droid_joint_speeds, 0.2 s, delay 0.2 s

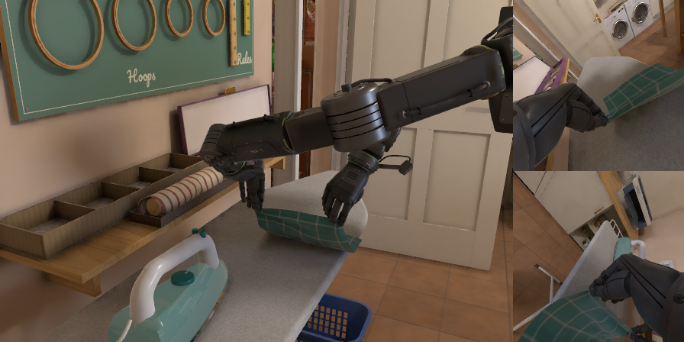R joints 59 -14 -93 83 36 -63 11, 360 261 989, 30 -12 -95, 9 99 -9, 0, tips 12 37 105, 18 40 105, 4 42 106, -11 38 102, -23 40 92. L joints 66 42 -81 52 125 -72 -86, 558 255 983, -10 -11 -99, -10 99 -10, 0, tips 12 -35 105, 14 -46 106, 2 -38 105, -10 -39 102, -24 -40 92. Torso joints 869. Base. Camera 89 1080 1366, 47 -83 -30, -87 -50 0

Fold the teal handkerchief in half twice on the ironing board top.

[-0.21, 0.45, 0.01, 0.27, -0.19, 0.64, -0.13, 1.00, 0.000, 0.000, 0.000, 0.000, 0.000, 0.000, 0.000, 0.000, 0.000, 0.000, 0.000, 0.000, 0.000, 0.000, 0.000, 0.16, -0.14, -0.26, 0.19, -0.43, 0.08, 0.49, 1.00, 0.000, 0.000, 0.000, 0.000, 0.000, 0.000, 0.000, 0.000, 0.000, 0.000, 0.000, 0.000, 0.000, 0.000, 0.000, 0.000, 0.000, 0.000, 0.00]
